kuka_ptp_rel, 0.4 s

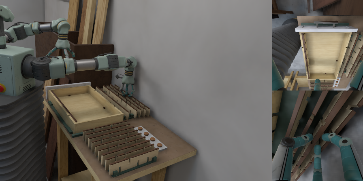R joints 99 56 -120 51 -99 91 -169, 535 -579 64, 0 0 -100, 69 -73 0, 26, tips 0 -21 146, 18 10 147, -18 11 147. L joints 105 -8 -80 70 -124 128 18, 461 -130 266, 0 0 -100, 96 -29 0, 142, tips 0 109 127, 95 -55 129, -95 -55 129. Torso joints 380. Base. Camera -1007 -820 715, 92 11 -37, 15 -98 11

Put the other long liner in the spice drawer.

R: PTP_REL {A1 0.12, A2 0.04, A3 -0.01, A4 0.36, A5 -0.10, A6 0.00, A7 0.31}
